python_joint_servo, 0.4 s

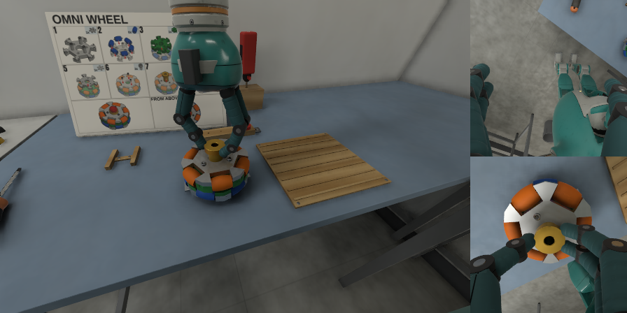R joints 78 68 -78 126 -94 77 46, 342 -188 93, -5 4 -100, -87 -49 2, 26, tips 0 -23 145, 12 21 146, -12 20 146. L joints 127 79 -78 102 -54 109 -33, 362 240 451, 0 0 -100, 0 -100 0, 126, tips 0 75 145, 12 -74 147, -12 -74 147. Torso joints 483. Base. Head -46 41. Camera 168 -60 247, 53 -54 -65, -71 -70 0
right.servo_j([1.368, 1.188, -1.354, 2.201, -1.639, 1.343, 0.796])
right.gripper.move(0.026)
right.move_thumb(0.000, -0.023, 0.145)
right.move_index(0.012, 0.021, 0.146)
right.move_middle(-0.012, 0.020, 0.146)
left.servo_j([2.223, 1.373, -1.369, 1.781, -0.942, 1.896, -0.581])
left.gripper.move(0.126)
left.move_thumb(0.000, 0.075, 0.145)
left.move_index(0.012, -0.074, 0.147)
left.move_middle(-0.012, -0.074, 0.147)
torso.move(0.483)
base.move(0.000, 0.000, 0.000)
head.move(-0.795, 0.710)

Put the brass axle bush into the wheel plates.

right.servo_j([1.364, 1.183, -1.356, 2.200, -1.648, 1.341, 0.799])
right.gripper.move(0.005)
right.move_thumb(0.000, -0.006, 0.139)
right.move_index(0.012, 0.008, 0.142)
right.move_middle(-0.012, 0.008, 0.142)
left.servo_j([2.222, 1.373, -1.370, 1.781, -0.942, 1.896, -0.582])
head.move(-0.794, 0.708)
